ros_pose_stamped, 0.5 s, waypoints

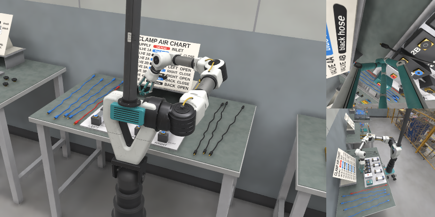R 634 190 936, 18 46 -87, -98 5 -18, 9, tips 0 6 197, 1 -12 197, 15 3 194. Base. Camera -998 -439 1803, 84 25 -48, 31 -95 5
pose: {position: {x: 0.6336, y: 0.1900, z: 0.9362}, orientation: {x: -0.683, y: 0.685, z: 0.102, w: 0.231}}
gripper: {position: 0.0094}
thumb: {thumb_x: 0.0000, thumb_y: 0.0057, thumb_z: 0.1969}
index: {index_x: 0.0011, index_y: -0.0121, index_z: 0.1970}
middle: {middle_x: 0.0152, middle_y: 0.0028, middle_z: 0.1936}
base: {forward: 0.0000, left: 0.0000, turn_left: 0.000}

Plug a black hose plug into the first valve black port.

pose: {position: {x: 0.6053, y: 0.1646, z: 0.9666}, orientation: {x: -0.506, y: 0.842, z: 0.181, w: 0.037}}
gripper: {position: 0.0000}
thumb: {thumb_x: 0.0000, thumb_y: -0.0022, thumb_z: 0.2000}
index: {index_x: 0.0018, index_y: 0.0009, index_z: 0.1998}
middle: {middle_x: -0.0023, middle_y: 0.0015, middle_z: 0.1991}
